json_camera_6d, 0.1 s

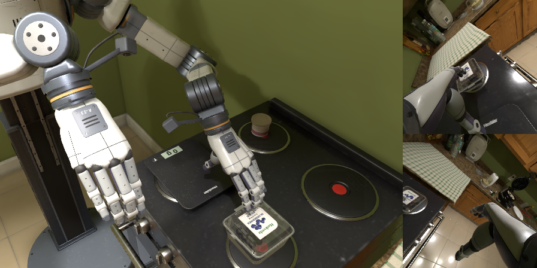R -127 77 533, 0 77 63, 61 51 -61, 96, tips 15 -12 123, 21 106 124, 4 106 125, -13 107 122, -28 104 102. L 57 123 796, 0 77 63, -60 -51 62, 96, tips 15 28 114, 21 -122 114, 4 -122 115, -13 -123 111, -28 -116 93. Camera 695, 0 -77 -63
{"right": {"position": [-0.127, 0.077, 0.533], "rotation": [0.796, -0.383, 0.468, 0.605, 0.506, -0.615], "gripper": 0.096, "thumb": [0.015, -0.012, 0.123], "index": [0.021, 0.106, 0.124], "middle": [0.004, 0.106, 0.125], "ring": [-0.013, 0.107, 0.122], "little": [-0.028, 0.104, 0.102]}, "left": {"position": [0.057, 0.123, 0.796], "rotation": [-0.798, 0.381, -0.467, -0.603, -0.506, 0.617], "gripper": 0.096, "thumb": [0.015, 0.028, 0.114], "index": [0.021, -0.122, 0.114], "middle": [0.004, -0.122, 0.115], "ring": [-0.013, -0.123, 0.111], "little": [-0.028, -0.116, 0.093]}}

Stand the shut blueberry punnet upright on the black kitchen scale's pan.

{"right": {"position": [-0.127, 0.077, 0.533], "rotation": [0.796, -0.383, 0.468, 0.605, 0.506, -0.615], "gripper": 0.096, "thumb": [0.015, -0.012, 0.123], "index": [0.021, 0.106, 0.124], "middle": [0.004, 0.106, 0.125], "ring": [-0.013, 0.107, 0.122], "little": [-0.028, 0.104, 0.102]}, "left": {"position": [0.062, 0.130, 0.787], "rotation": [-0.798, 0.380, -0.467, -0.603, -0.505, 0.618], "gripper": 0.096, "thumb": [0.015, 0.029, 0.113], "index": [0.021, -0.121, 0.114], "middle": [0.004, -0.122, 0.115], "ring": [-0.013, -0.124, 0.111], "little": [-0.029, -0.119, 0.090]}}
